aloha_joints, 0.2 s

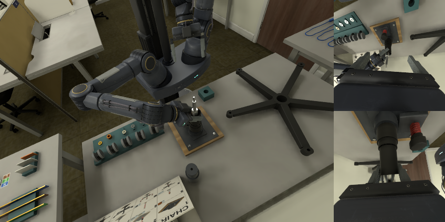R joints 73 62 84 109 -39 53 -60, 444 -178 854, 16 77 -62, -98 20 -1, 46. L joints -68 7 -3 116 -31 50 46, 282 -70 1014, 43 -29 -85, 55 83 0, 110. Torso joints 405. Base. Camera 737 -421 1426, -56 22 -80, 57 80 -18
[-1.195, 0.129, -0.048, 2.028, -0.542, 0.881, 0.809, 1.00, 1.268, 1.076, 1.467, 1.902, -0.677, 0.929, -1.050, 0.42, 0.405, 0.000, 0.000, 0.000]

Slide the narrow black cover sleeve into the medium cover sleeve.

[-1.195, 0.129, -0.048, 2.028, -0.542, 0.881, 0.809, 1.00, 1.268, 1.079, 1.463, 1.902, -0.679, 0.928, -1.052, 0.41, 0.405, 0.000, 0.000, 0.000]
